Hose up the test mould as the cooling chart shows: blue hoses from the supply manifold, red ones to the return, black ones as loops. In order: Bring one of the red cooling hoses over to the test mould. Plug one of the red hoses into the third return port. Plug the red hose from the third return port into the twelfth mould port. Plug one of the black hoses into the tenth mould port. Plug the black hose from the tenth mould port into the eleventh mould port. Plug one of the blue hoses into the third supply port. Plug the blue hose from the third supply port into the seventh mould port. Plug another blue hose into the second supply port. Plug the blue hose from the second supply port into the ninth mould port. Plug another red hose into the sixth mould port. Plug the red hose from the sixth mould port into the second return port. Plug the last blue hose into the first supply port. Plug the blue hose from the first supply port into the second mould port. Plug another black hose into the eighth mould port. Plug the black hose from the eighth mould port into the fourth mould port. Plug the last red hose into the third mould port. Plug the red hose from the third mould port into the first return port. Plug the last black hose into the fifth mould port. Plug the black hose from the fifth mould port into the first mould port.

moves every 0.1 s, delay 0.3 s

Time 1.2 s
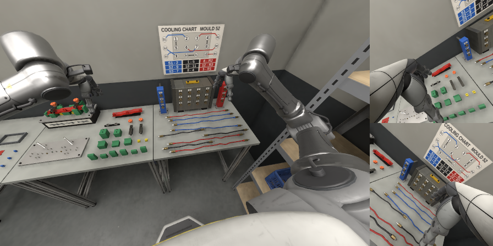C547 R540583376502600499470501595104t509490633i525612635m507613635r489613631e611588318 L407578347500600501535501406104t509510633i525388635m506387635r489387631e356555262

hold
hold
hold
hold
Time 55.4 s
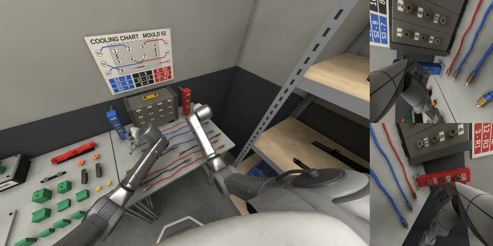C547 R525651409549576542440495580072t509491633i517611634m506547580r489544571e541640291 L418652346440576476543506410071t509509633i517390635m506453580r489456571e425637259

R494508508t502510500i500490500e514494513 L496510509t502490500i500509500
R494508508t502510500i500490500e512493513 L496510508t502489500i500510500
R494510508t502511500i500490500 L495509508t502489500i500511500
R493510507t502511500i500490500 L494510508t502490500i500511500
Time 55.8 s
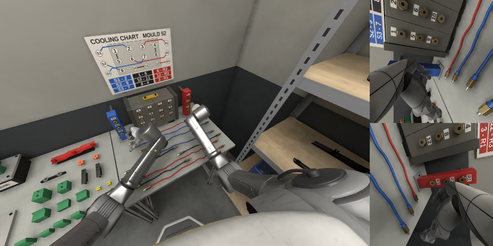C547 R522655412550576541441495580050t511504634i516593636m506547580r489544571e546638295 L416656349440576476543506410052t511496634i517403636m506453580r489456571e425636260

R492509507t502509500i500489500 L494510509t502491500i500511500
R492508507t501508500i500494500e501494510 L493510509t501492500i500511500
R493509508t501507500i500495499e507492513 L494510509t501493500i500505500
R495509508t499501500i500493499 L494510508t500497500
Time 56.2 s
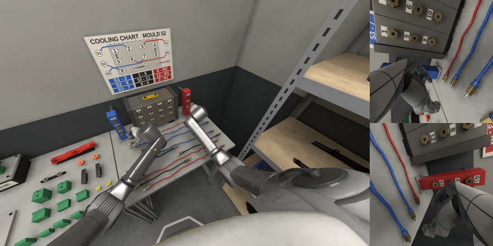C547 R520659416550576541441495580030t513517634i516581636m506547580r489544571e548636299 L414660353440576476543506410032t513483634i517416635m506453580r489456571e425635262

R495509508t501515496i503479494m500500497r500500498 L495509508t500492498i501513497m500500499r500500499
R494508506t500501500i499500500m500501500r499500500 L495508507t500501500i500502500m500499500r500501500
R494507505i499505501m500500501r500500501 L496507505t500499500i499500500
R496504504t499496502i498512503r500500501 L497505503t500491498i500507498m500499500r500500499
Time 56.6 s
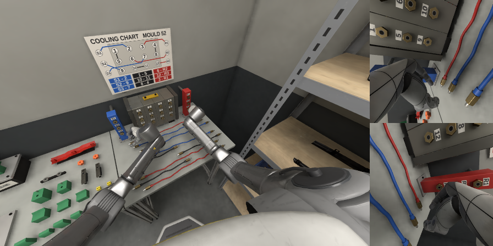C547 R517663419550576542441495580018t514526634i517572635m507547580r489544571e549634303 L412665357440576476543506410019t515474634i517424636m506453580r489456571e425633264

R497502502 L498503502t502476493i503523492m500500497r500500497
Lt500501501i500498501m500500501r500499500
R499499499
Li498485504m500500502r500500502
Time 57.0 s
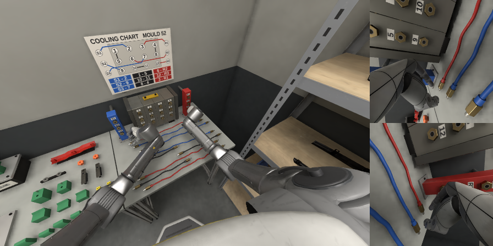C547 R515667422550576542441495580015t515528634i517571635m507547580r489544572e547632305 L410668360440576476543506410013t515470633i517430635m507453580r489457571e425632266

R500499499
hold
R500500500501500500500 L499500500
R499501500 L499501501
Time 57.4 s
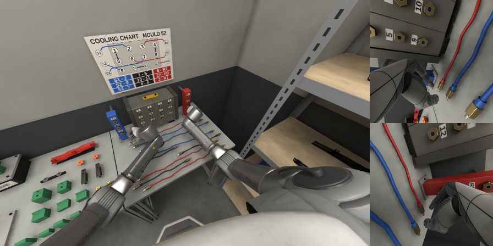C547 R515667423549576542441495580015t515528634i517573635m507547581r489544571e546632305 L410669361440576476543506410013t515470634i517429635m507453580r489456571e425632266

R498502501 L499501502
R497502501 L498502503
R497503501 L498502503501499500500
R497503501 L498502503
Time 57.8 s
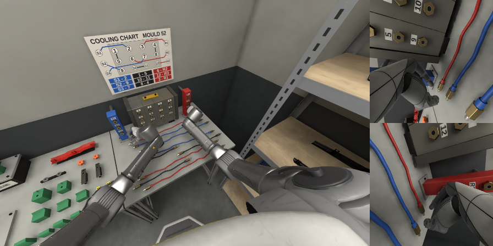C547 R515668423550576542441494580015t515529634i517573635m507547581r489544571e546632305 L410669361440576476543506410015t515471634i517428635m507453580r489457571e425632266

R497502502 L498502503
R497502502 L498503502
R497503501 L499504501
R498503501 L499504501
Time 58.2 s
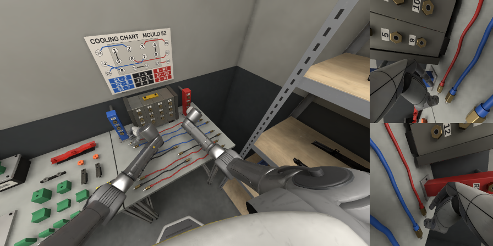C547 R514669424549576542441494580015t515529634i517573635m507547581r489544571e545632306 L409670363440577476544507411015t515471634i517428635m507453580r489457571e425631268

R499503501 L499503500
R499503500 L500503500
R499503499 L500504499
R500503499 L500504500
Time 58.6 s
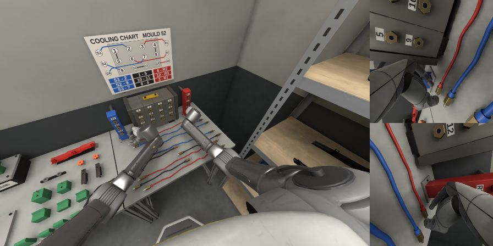C547 R513671425549576542441494580015t515529634i517573635m507547581r489544571e544631307 L409672364440576476544507411015t515471634i517428635m507453580r489457571e426630269

R500504499e501497504 L500504499
R500504499 L500504500
R500503499e504496505 L499503499
R499502498 L499502499
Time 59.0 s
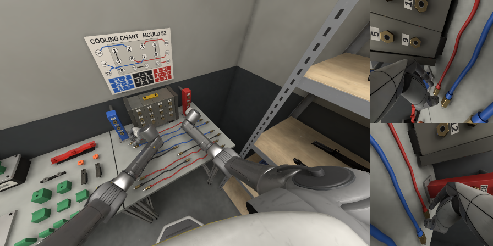C547 R513673425549576542441494580015t515529634i517573635m507547581r489544571e543631307 L409674364440576476544507411015t515471634i517428635m507453580r489457571e426630269

R500501498 L500502498
R499501498
R500498499500500500500 L499498499
hold
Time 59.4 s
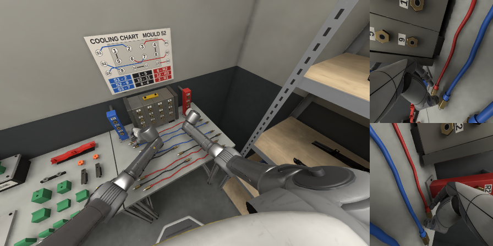C547 R512675426550576542441494580015t515529634i517573635m507547581r489544571e545630308 L408676365440577476544507410015t515471634i517428635m507453580r489457571e426630269

hold
hold
hold
hold
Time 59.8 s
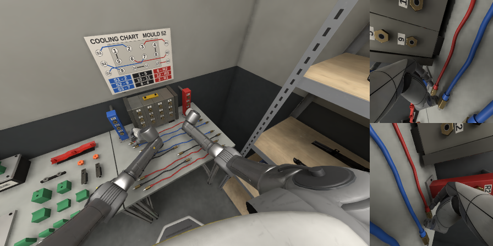C547 R513675426550576542440494580015t515529634i517573635m507547581r489544571e545630308 L408676365440577476544507410015t515471634i517428635m507453580r489457571e426630269

R500499498
R500500498 L501500499
L501500498
hold
R500500499
hold
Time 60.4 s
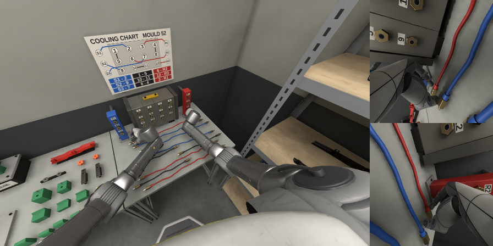C547 R513675425550576542441494580015t515529634i517573635m507547581r489544571e545630308 L408676365440577476544507410015t515471634i517428635m507453580r489457571e426630269

hold
L500500499
hold
hold
hold
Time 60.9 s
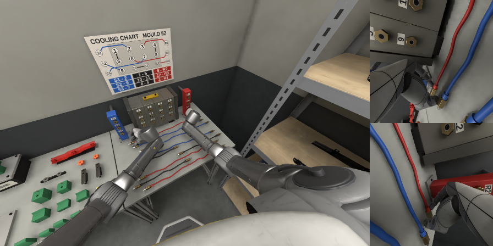C547 R513675426550576542440494580015t515529634i517573635m507547581r489544571e545630308 L409676365440577476544507410015t515471634i517428635m507453580r489457571e426630269

Rt501504500i500497500 Lt501496500i500503500
Rt501506500i500495500 Lt501495500i500504500
Ri500495500 L499499500t501495500i500504500
R499500499t501506500i500495500 Lt501496500i500504500
Rt501506500i500495500 Lt501496500i500504500
Rt501507500i500494500 L500500499t500496500i500505500
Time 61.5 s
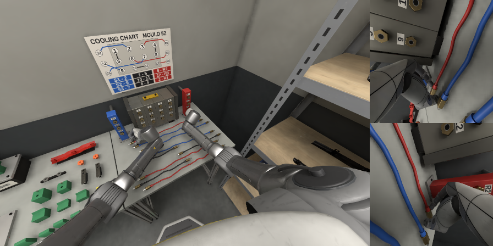C547 R513675426550576542441494580013t515530635i517570636m507547580r489544571e545630308 L409676365440577476544507410011t515469634i517430635m507453580r489457571e427630269

Rt501508499i500494500 Lt501496500i501505500
Rt501509499i500498500 Lt500499500i500501500
Rt502520493i503483493m500500498r500500499 Lt502482493i503517493m500500498r500500498
Rt505536484i507467483m500500496r500500497 Lt504466484i506533483m500500496r500500497
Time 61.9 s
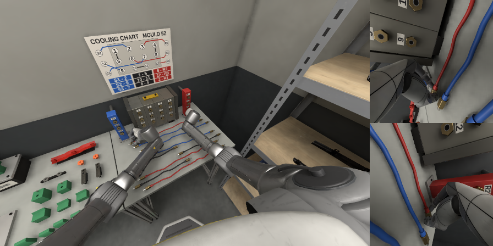C547 R512675426550576542441494580006t516533635i517564636m507547580r489544571e544630308 L409676365440577476544507410005t516465634i517434636m507453580r489457571e427630270

Rt507547473i510457472r500500497 Lt506456475i509542474r500500497
Rt506545474m500500497r500500497 Lt506458476i509540475m500500497r500500497
Rt505541477i509460474m500500497r500500497 Lt505462478i508536477m500500497r500500497
Rt504535479i508464476m500500497r500500497 Lt504468481m500500497r500500497
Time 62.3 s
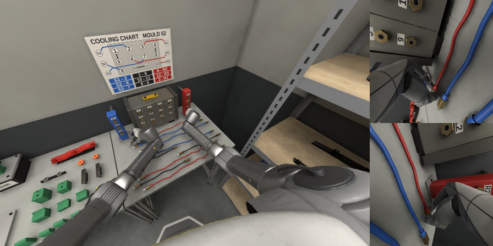C547 R512674426550576542440494580001t516537635i517562635m507547579r489544570e544630308 L409676365440577476544507410001t517462634i517437635m507453578r489457570e426630270

Rt504535479m500500497r500500497 Lt504468481m500500497r500500497
Rt499500501i500500501m500500505r500500504 Lt503471484i507531481m500500497r500499497
Rt499500501m500500504r500500504 Lt499503502i500498501m500501507r500500506
Rt499499501i500501500m500500506r500500505 Lt499501502i500500501m500501506r500500506
